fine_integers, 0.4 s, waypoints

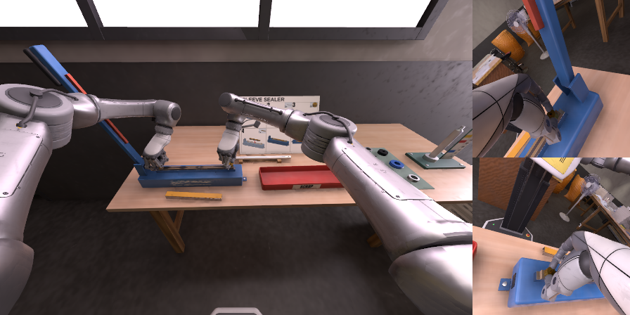R 636 26 91, 0 1 -100, -90 43 1, 4, tips 18 37 121, 19 66 123, 7 49 68, -12 47 60. L 625 322 90, 0 0 -100, 90 -43 0, 4, tips 17 -37 122, 19 -65 123, 7 -49 67, -11 -47 60. Base. Head 0 40. Camera 142 2 551, 76 0 -65, 0 -100 0
63592,2584,9077,-16811,26523,128,379,1757,3734,12132,1885,6592,12340,675,4874,6773,-1158,4705,5993,62535,32241,9010,26572,16730,27,404,1739,-3665,12210,1850,-6502,12330,710,-4875,6733,-1099,-4662,6031,0,0,0,-7,6981

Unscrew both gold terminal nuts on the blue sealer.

63679,2456,9069,-15147,27498,-50,530,1757,3632,12129,1892,6698,12342,677,4745,6877,-1111,4646,6004,62481,32276,9024,27492,15154,-16,548,1737,-3555,12212,1850,-6605,12334,713,-4807,6800,-1098,-4671,6033,9,10,6,-122,6950
